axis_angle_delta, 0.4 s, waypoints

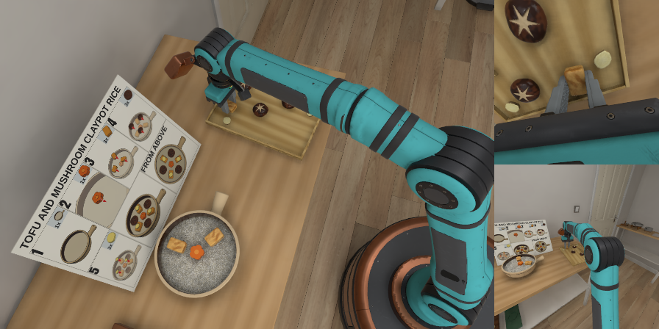R 790 -334 23, 0 0 -100, 33 94 0, 25. Camera 528 192 898, 17 -37 -91, -97 -25 -8

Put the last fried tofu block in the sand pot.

position: 0.0 0.4 4.8; rotation: 0.09 0.11 -0.99 0.3; gripper: 2.3
